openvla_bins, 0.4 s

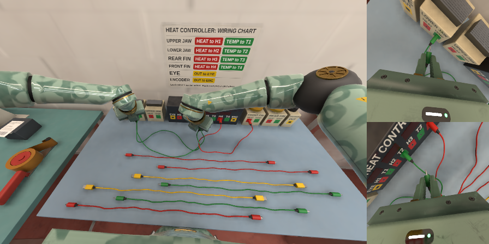R 82 25 573, 26 37 89, 80 44 -41, 12. L -240 -18 610, -16 33 93, 91 -31 27, 12. Base. Camera 535, 0 -68 -73

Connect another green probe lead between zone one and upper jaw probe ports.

98 119 149 129 88 85 0 169 134 134 128 160 163 0 128 128 128
